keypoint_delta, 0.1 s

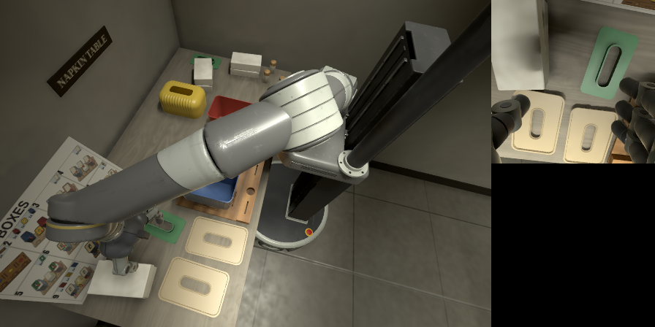R -251 663 105, 1 100 1, 13 -1 99, 105, tips 0 -65 176, 30 64 178, 0 63 178, -30 63 178. Base. Camera 836, 6 88 48, 100 -7 0

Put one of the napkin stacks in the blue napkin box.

R471503465501500498494501499t500500500i500501500m500501500r500501500 B500500500
